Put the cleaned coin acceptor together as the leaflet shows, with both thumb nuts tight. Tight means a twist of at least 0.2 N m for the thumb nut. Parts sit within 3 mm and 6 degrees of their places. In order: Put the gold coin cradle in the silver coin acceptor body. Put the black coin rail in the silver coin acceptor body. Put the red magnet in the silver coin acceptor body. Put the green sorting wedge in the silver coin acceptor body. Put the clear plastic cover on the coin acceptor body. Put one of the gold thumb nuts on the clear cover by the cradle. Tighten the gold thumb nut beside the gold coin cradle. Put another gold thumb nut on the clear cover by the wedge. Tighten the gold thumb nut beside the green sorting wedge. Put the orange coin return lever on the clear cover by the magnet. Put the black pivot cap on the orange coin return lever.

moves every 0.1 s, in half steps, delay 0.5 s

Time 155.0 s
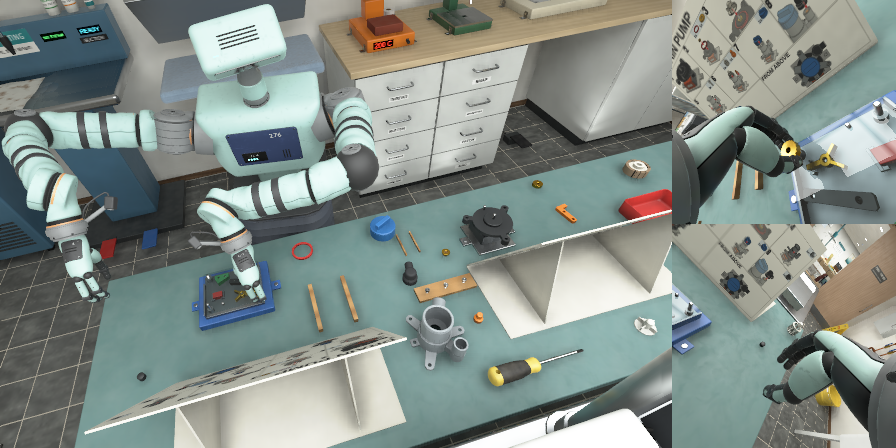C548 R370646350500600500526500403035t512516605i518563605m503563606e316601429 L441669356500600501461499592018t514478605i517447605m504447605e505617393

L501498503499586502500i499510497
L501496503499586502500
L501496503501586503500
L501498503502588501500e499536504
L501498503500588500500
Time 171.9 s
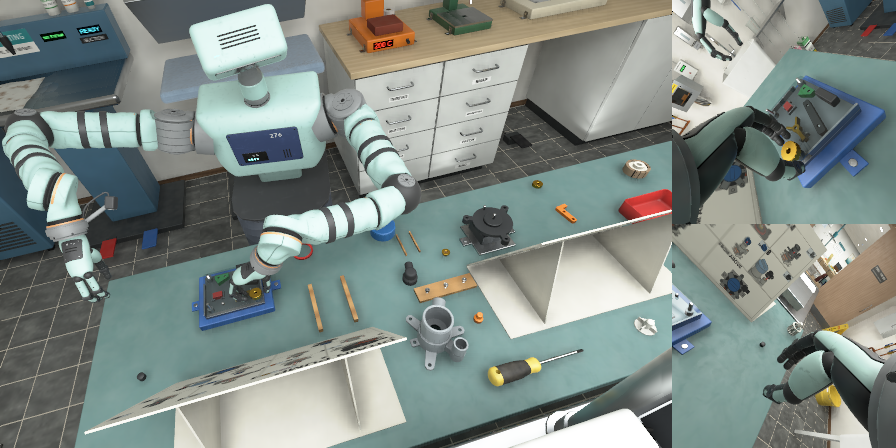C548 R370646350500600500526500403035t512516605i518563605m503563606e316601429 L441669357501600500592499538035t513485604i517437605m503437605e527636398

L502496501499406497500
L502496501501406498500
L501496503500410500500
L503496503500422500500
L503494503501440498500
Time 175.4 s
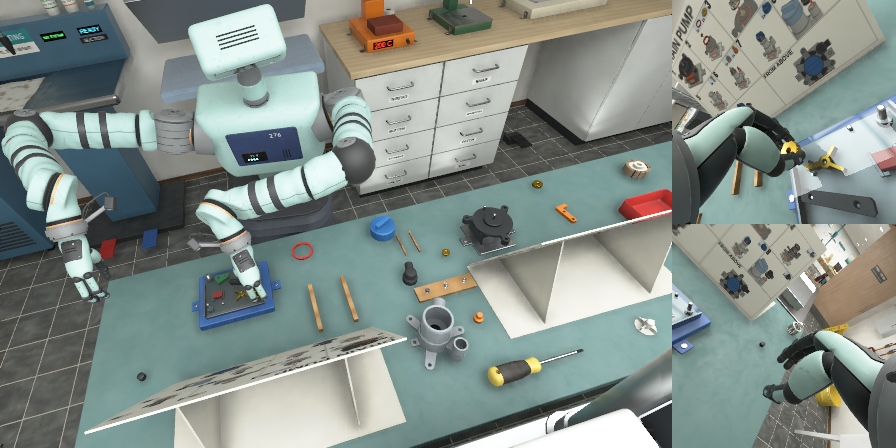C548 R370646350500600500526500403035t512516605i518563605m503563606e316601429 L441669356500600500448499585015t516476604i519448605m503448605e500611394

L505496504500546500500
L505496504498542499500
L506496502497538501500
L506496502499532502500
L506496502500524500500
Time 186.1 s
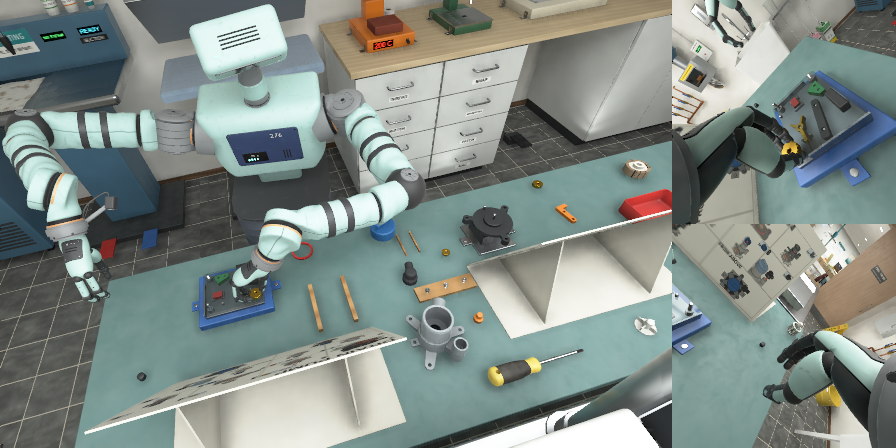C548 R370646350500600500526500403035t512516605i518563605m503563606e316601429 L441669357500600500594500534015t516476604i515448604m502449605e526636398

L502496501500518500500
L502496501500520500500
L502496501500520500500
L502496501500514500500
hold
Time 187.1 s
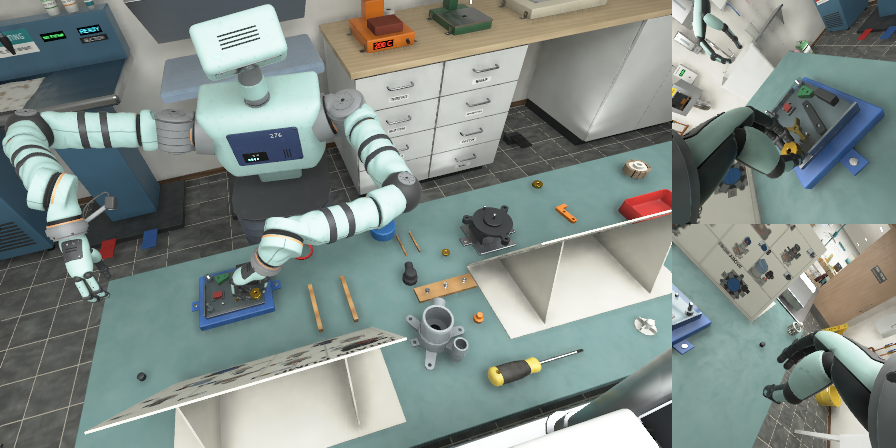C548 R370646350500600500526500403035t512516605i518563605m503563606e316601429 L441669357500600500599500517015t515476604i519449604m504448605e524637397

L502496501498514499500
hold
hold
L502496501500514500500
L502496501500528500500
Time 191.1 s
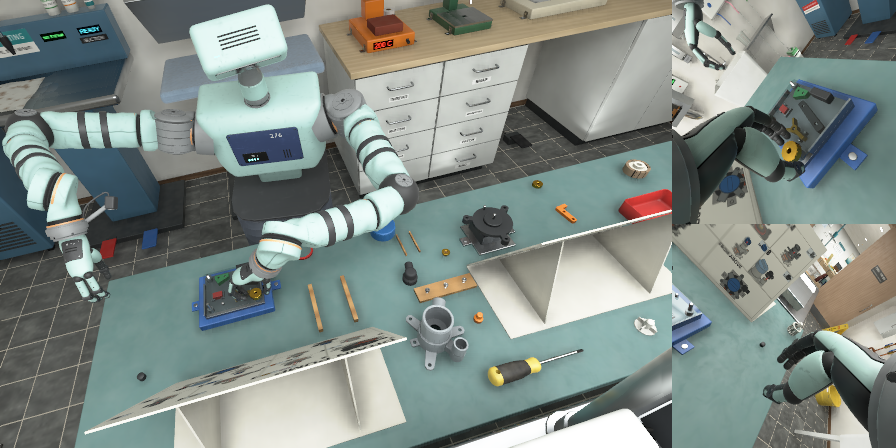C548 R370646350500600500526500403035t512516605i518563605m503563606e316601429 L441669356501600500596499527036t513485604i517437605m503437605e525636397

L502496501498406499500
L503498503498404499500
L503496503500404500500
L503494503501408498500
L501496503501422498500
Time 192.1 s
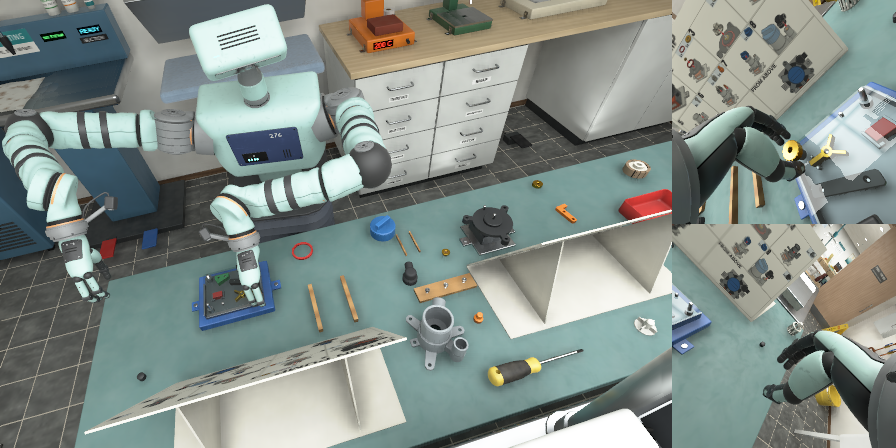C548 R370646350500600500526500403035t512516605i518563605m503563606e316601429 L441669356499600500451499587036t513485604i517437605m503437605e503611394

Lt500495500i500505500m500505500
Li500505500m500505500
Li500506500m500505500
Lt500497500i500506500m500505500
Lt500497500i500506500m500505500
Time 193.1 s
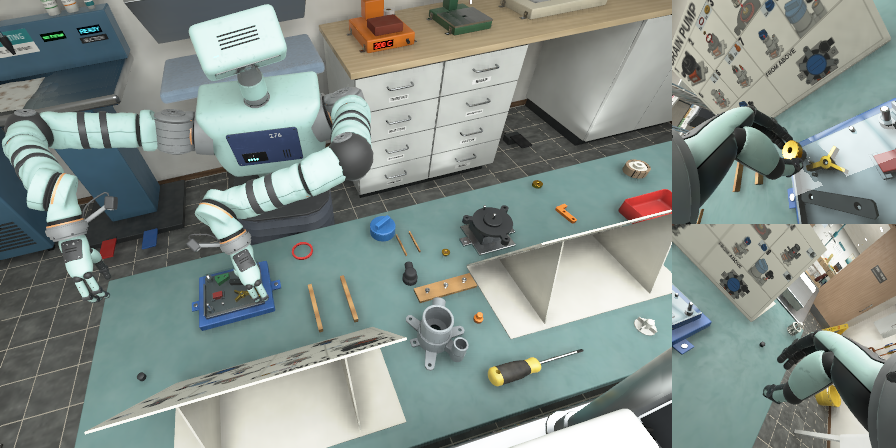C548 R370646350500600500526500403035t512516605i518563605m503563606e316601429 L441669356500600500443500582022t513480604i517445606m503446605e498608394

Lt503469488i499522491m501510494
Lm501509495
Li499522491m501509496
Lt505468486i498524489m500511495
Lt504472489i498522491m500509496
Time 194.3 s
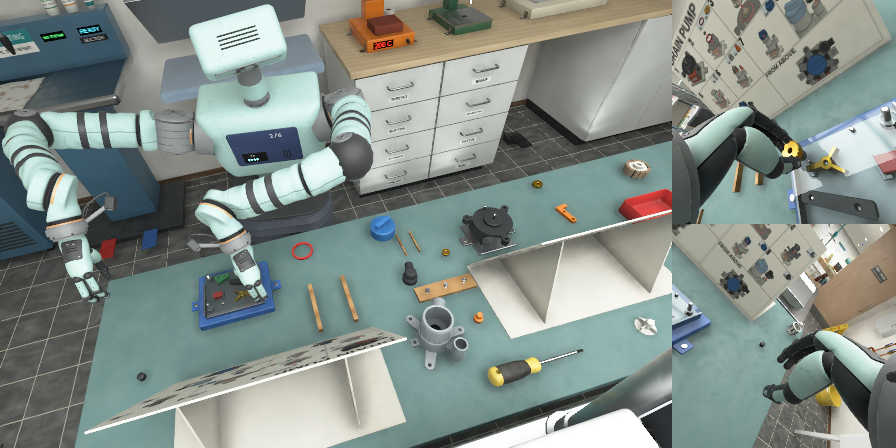C548 R370646350500600500526500403035t512516605i518563605m503563606e316601429 L441669356500600500443500582016t511478604i516448606m503450605e498608394

L499498502500508500500t506469486i498525488m501510495
L499496502500522500500t506465483i498527486m501511494
L499496502502536501500t507462480i498529484m501512494
L499498502502548501500
L499498504499556502500
L497498503499558502500
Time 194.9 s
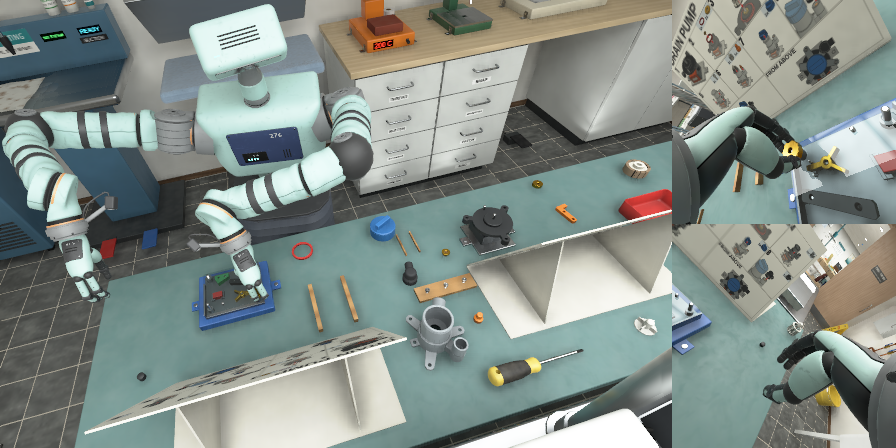C548 R370646350500600500526500403035t512516605i518563605m503563606e316601429 L441669356500600500447500585016t512477604i518448606m503450605e499608394

L497498503500558500500
L497498503500558500500
L494498504502558501500
L494498504502558501500
L494498504499560502500t501462480i498530483m501509495
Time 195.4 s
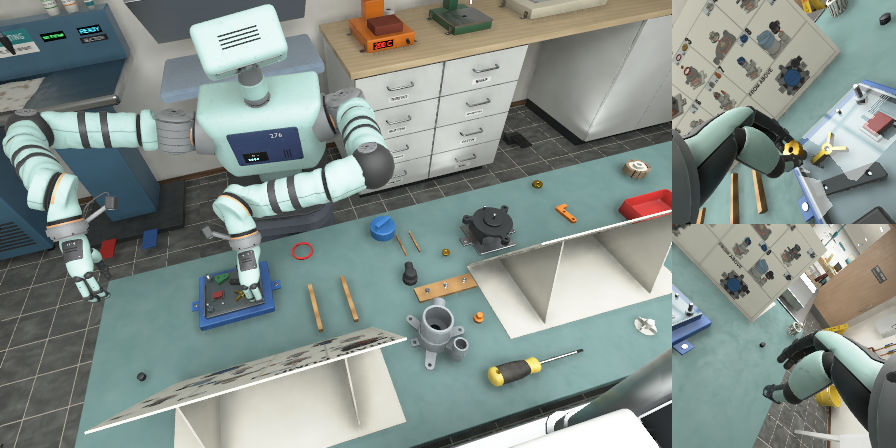C548 R371646350500600500526500403035t512516605i518563605m503563606e316601429 L441669356500600500486500599015t515477604i518448606m503451605e511616394

L495498507499560502500
L495496507502558501500
L495496507502558501500
L495496507499554502500t499462480m501508496
L495496509499546502500
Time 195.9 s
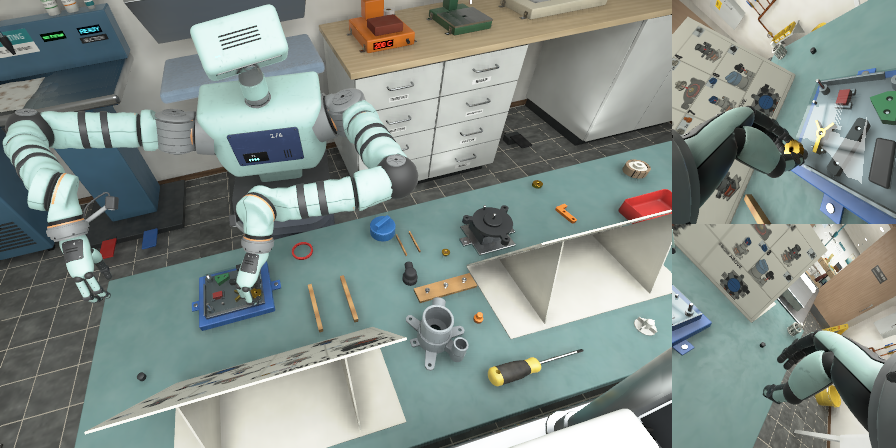C548 R371646350500600500526500403035t512516605i518563605m503563606e316601429 L441669356501600500539500592015t517477604i518448606m503452604e523625396

L495496509500532500500
hold
Lt498462480
hold
hold
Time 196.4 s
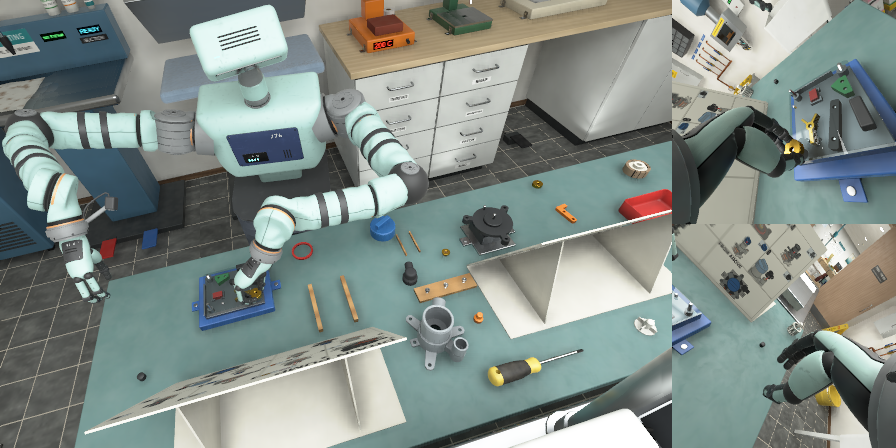C548 R371646349500600500526500403035t512516605i518563605m503563606e316601429 L441669356500600500578500563015t517477604i518448606m503452604e527631398

L495496509502514501500t497462480
L497496509502526501500
L497496509502530501500
L497496509502528501500
L497496509500518500500
Lt496462480i498531483m501507497
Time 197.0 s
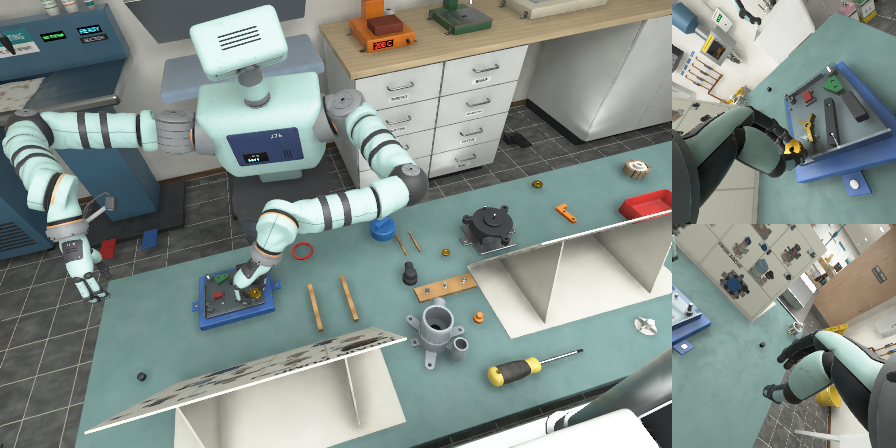C548 R370646349500600500526500403035t512516605i518563605m503563606e316601429 L441669356501600499582500557015t517477604i518448606m504452604e527632398

hold
hold
L497498509502518501500
L497498509502532501500
L498498512502544501500t496462480
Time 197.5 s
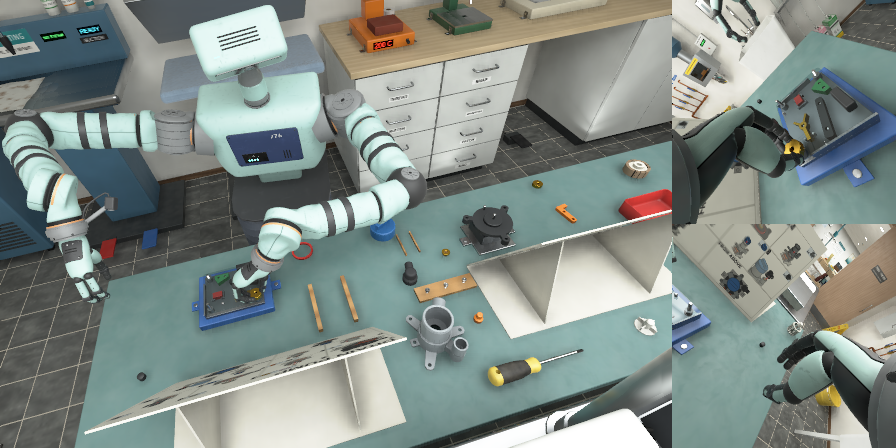C548 R370646349500600500526500403035t512516605i518563605m503563606e316601429 L441669356501600500591500540015t517477604i518448606m504452604e527634398

L498498512500554500500
L498498512500558500500
L500498511502558501500
L500498511502558501500
L500498511500556500500
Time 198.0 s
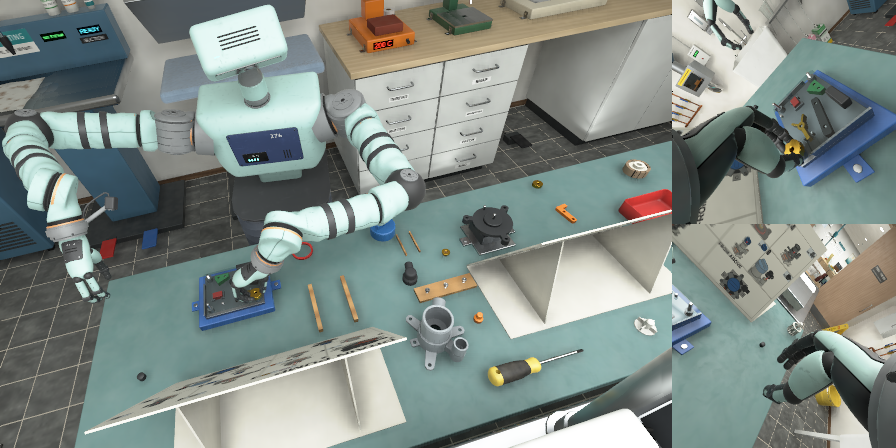C548 R370646349500600500526500403035t512516605i518563605m503563606e316601429 L441669356500600500596500527015t516477604i518447606m504452605e525636397

L502498511501548498500t495462480
L502498511501538498500
L502498511500524500500
hold
hold
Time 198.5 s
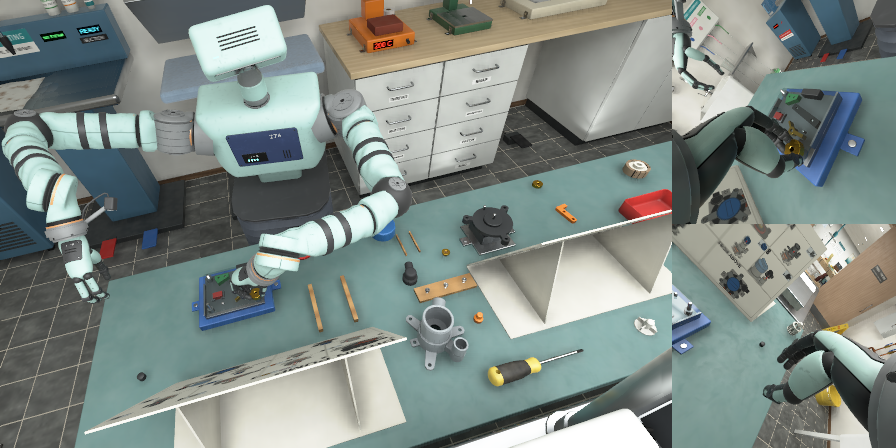C548 R370646349500600500526500403035t512516605i518563605m503563606e316601429 L441669356499600500597500476015t515477604i517447606m504452605e516638395

hold
L502498511501518498500
L505498510501532498500
L505498510500536500500
L505498510500534500500
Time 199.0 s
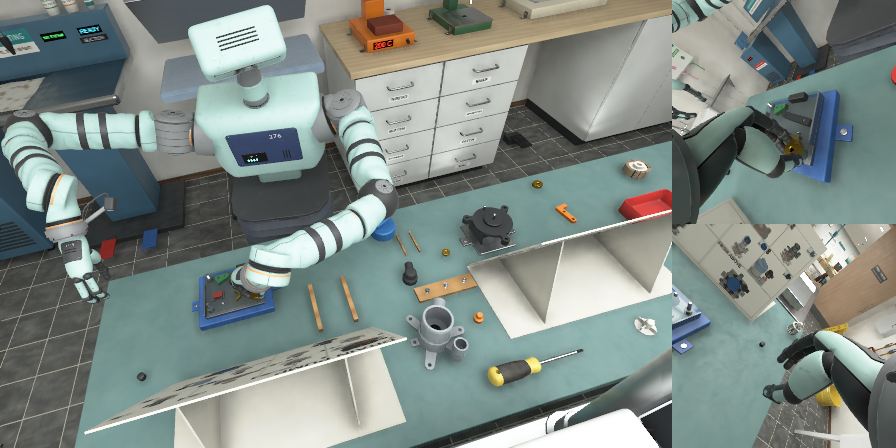C548 R370646349500600500526500403035t512516605i518563605m503563606e316601429 L440669356499600500590500456015t515477604i517447606m504452605e512637394

L505498510501522498500t494462480i498532482m500506497
hold
hold
hold
Lt496470487i497524488m501506497
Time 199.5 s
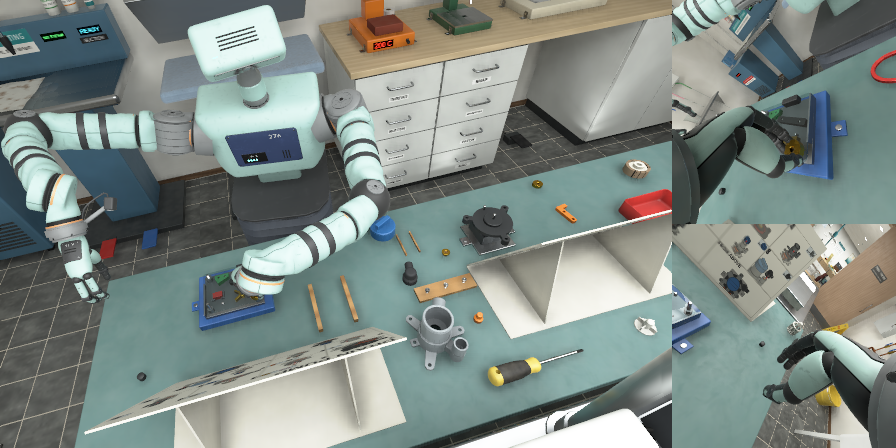C548 R370646349500600500526500403035t512516605i518563605m503563606e316601429 L440669356499600500578501438015t515477604i517447606m504452605e506636393

Lt498490497i498508497m501503499
Lt501501500i499499500m501500500
Lt501501500i499498500m501499500
Lt500501500i500498500m501498500
Lt499501500i500497500m500498500
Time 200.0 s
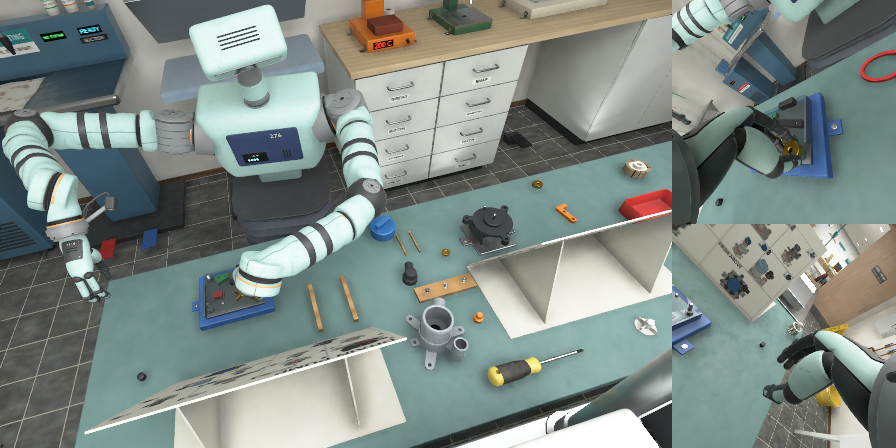C548 R370646350500600500526500403035t512516605i518563605m503563606e316601429 L441669356500600500577500436015t513477604i520448606m501451605e505636393

Lt499504500i500494500m500493500
Lt498508499i499491499m500486499
Lt498506500m501488500
Lt499501500i499496500m501494500
L501496503500496500500i500499500
L501496503500478500500m501501500
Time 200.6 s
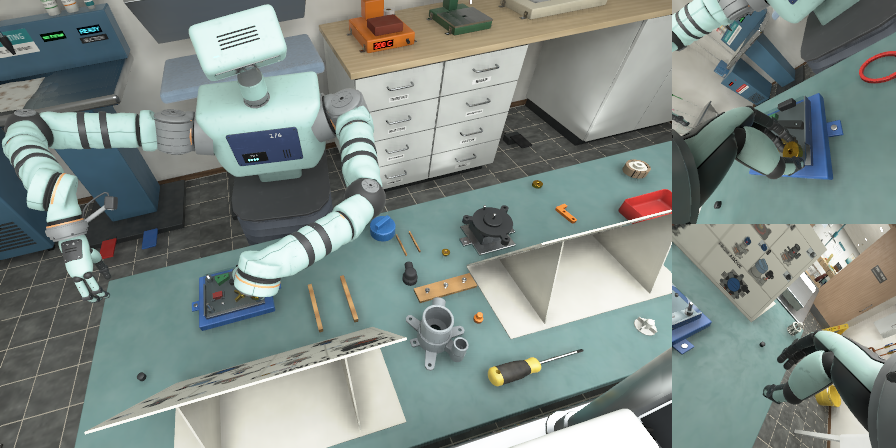C548 R370646350500600500526500403035t512516605i518563605m503563606e316601429 L441669357500600500576500435022t515481604i519444606m502448605e504635393

L501498503498454499500
L501498503498430499500t500499500
L503496503499414502500
L503496503499408502500
L501496503499408502500
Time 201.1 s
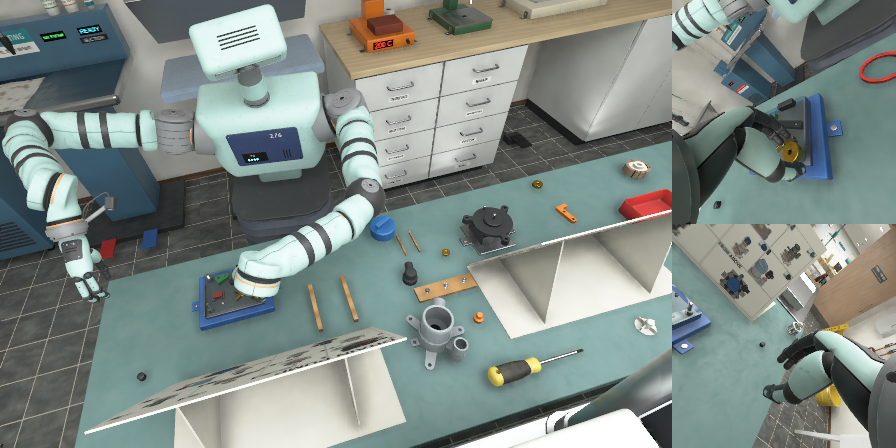C548 R370646350500600500526500403035t512516605i518563605m503563606e316601429 L441669357501600500578500437037t513486604i518437605m503436605e506636393

L499496502499408502500
L500496500499408502500
L502498501499410502500
L502498501499408502500
L502496501499408502500
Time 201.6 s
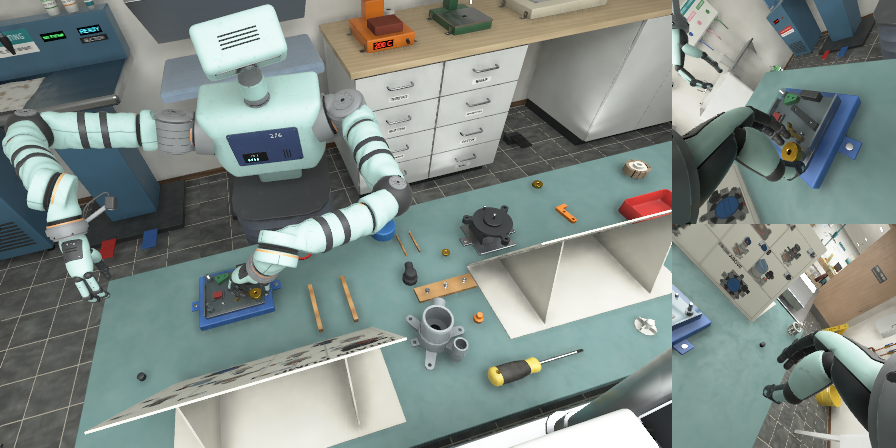C548 R370646350500600500526500403035t512516605i518563605m503563606e316601429 L441669357502600500600498506035t513485604i518437605m504437605e524636397

L501496503500408500500
L502496501500406500500
L502496501498410499500
L502496501499422497500
L501496503501440498500
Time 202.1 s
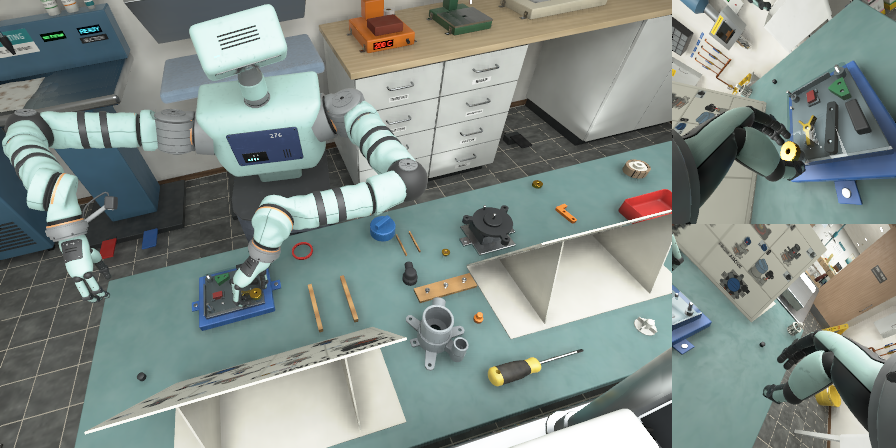C548 R370646350500600500526500403035t512516605i518563605m503563606e316601429 L440669357500600501559499581035t513485604i518437605m504437605e525625397

L501496503501466498500
hold
L503496503
Lt500498500i500502500m500502500
Lt500495500i500505500m500505500
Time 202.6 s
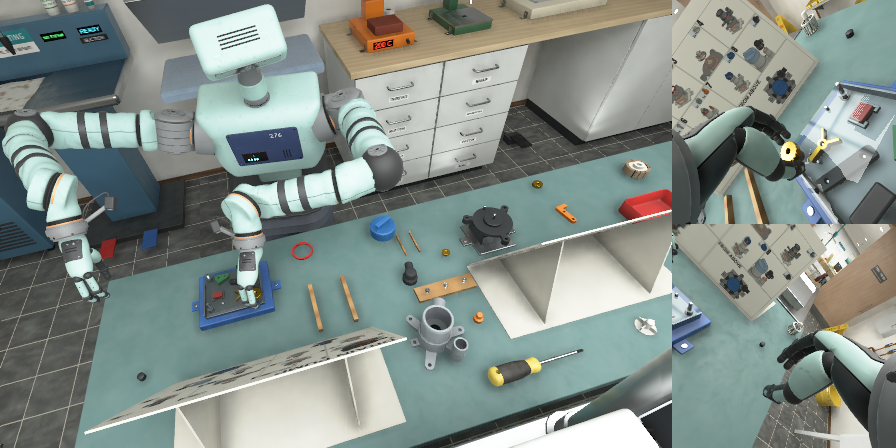C548 R370646350500600500526500403035t512516605i518563605m503563606e316601429 L440669356499600500483500599035t513485604i518437605m504437605e509613394

hold
Lt499496500i500504500m500505500
Lt499497500i500504500m500505500
Lt500497500i500504500m500505500
Lt500496500i500504500m500505500
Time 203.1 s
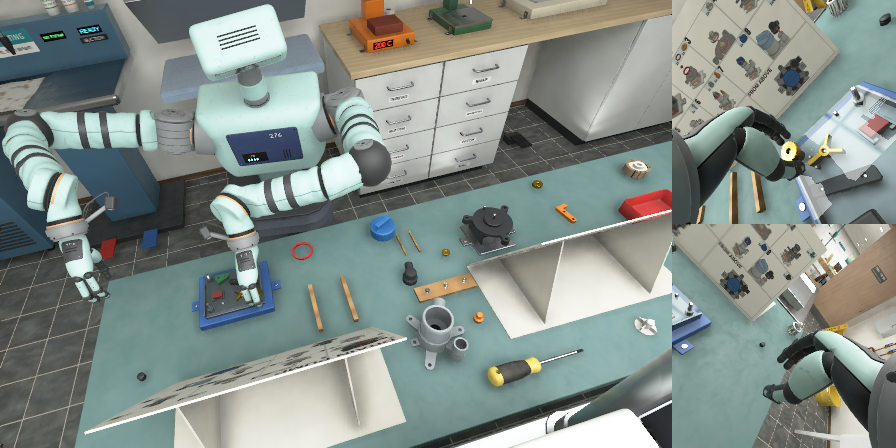C548 R370646350500600500526500403035t512516605i518563605m503563606e316601429 L440669356500600500474500597033t513484604i518438605m504438605e507612394

Lt500496500i500504500m500499500
L501498503499502502500t501494499i500504499m500503499
L501498503499516502500t502478492i499513495m500509496
L503496503500532500500t503471488i499518493m500512495
L503496503500546500500
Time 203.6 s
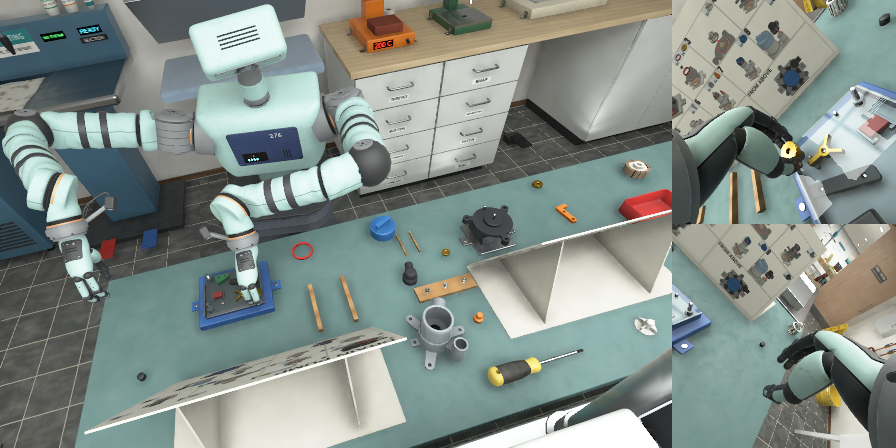C548 R370646350500600500526500403035t512516605i518563605m503563606e316601429 L440669356500600501474500597021t513478604i518445605m504445606e507612394

L504496501500556500500t502470486i499519492m501512495
L501496503500560500500t502467483i498520490m501513494
L501496503499562502500t500464480i497522489m501513494
L501496503499562502500t498466481
L502496501500562500500i495517492m501515493
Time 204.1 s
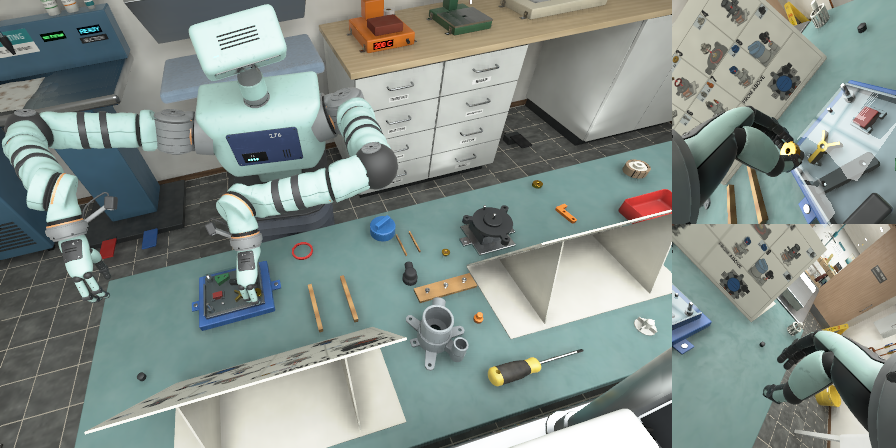C548 R370646350500600500526500403035t512516605i518563605m503563606e316601429 L440669357500600501496499600015t515475604i519448605m503446605e513616394

L502496501500562500500t496469482i496518491
L507496498499560502500t494472484i497516492m502516492
L511496498499552502500t498475485i497517491m503516493
R506496502500500500500 L511496500499540502500t497477487m502515494
L509496499500522500500i498519490
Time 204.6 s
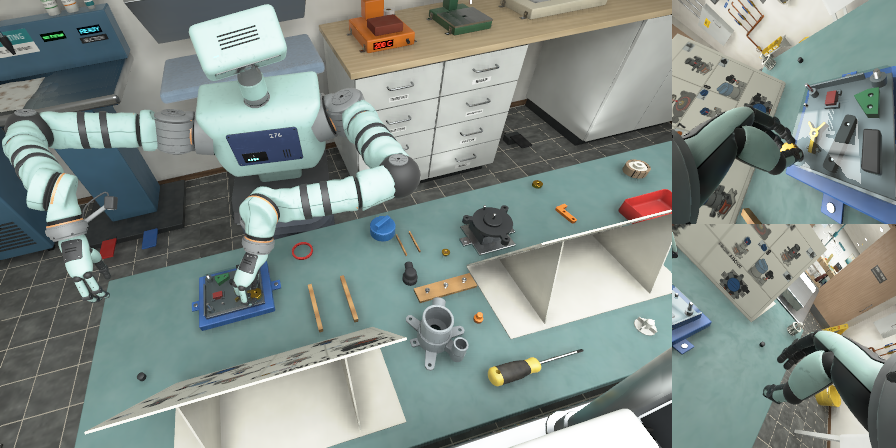C548 R370646350500600500526500403035t512516605i518563605m503563606e316601429 L439669357501600501552499586006t521469602i520453603m502447605e524625396

Lt496478486i498520489m500516493
L510498501t496479486i498522488m501515493
Li498523488m502515493
Lt497480487
L513494500t496490494i499514493m504508495
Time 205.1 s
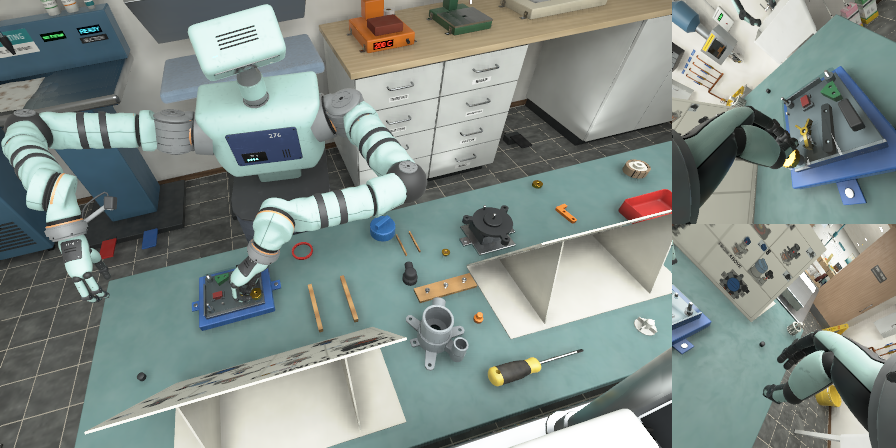C548 R370646350500600500526500403035t512516605i518563605m503563606e316601429 L439669357500600500582500557000t523457598i518454603m503451605e527630398

L513492500t492511504i500496500m502496499
Lt490527506i501484501m501488500
L510494501500496500500t490529506i500484501m500487500
L508498501500486500500t488533505i499488501m501487500
L504506499500476500500t490529502m501494500
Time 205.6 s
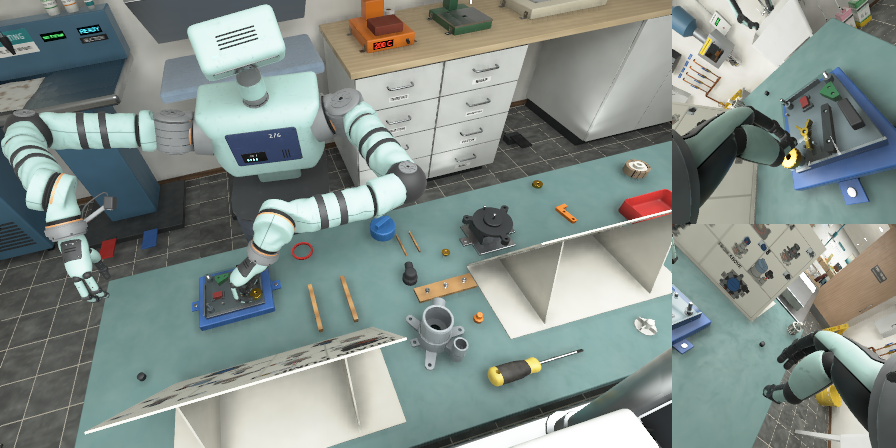C548 R370646350500600500526500403035t512516605i518563605m503563606e316601429 L439668357500600500582500557000t523457599i518454604m501452605e527630398

L503508499501470498500t492526500
L501500503500466500500t499503500
L501498504500464500500t503493501
L501500504498464499500t504490501
L501500503498468499500
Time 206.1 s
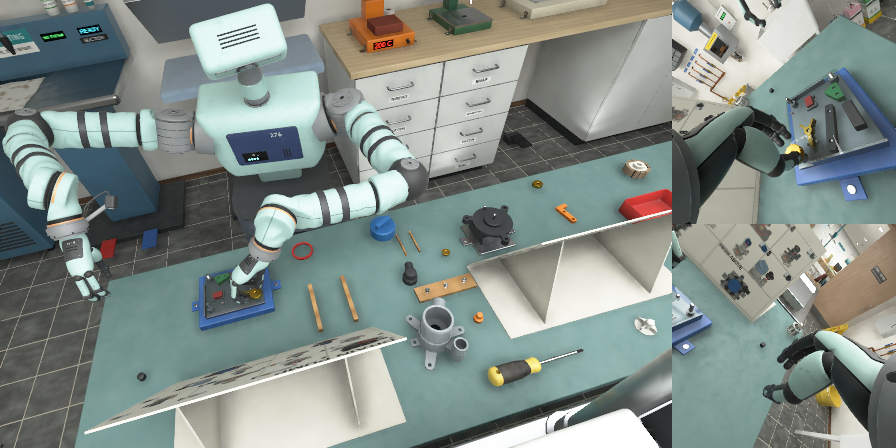C548 R371646350500600500526500403035t512516605i518563605m503563606e316601429 L441668357500600500576500565037t512486604i518437605m503436605e527629398

L502500501500474500500
L502498501500484500500
hold
hold
Lt500498500i500503500m500502500
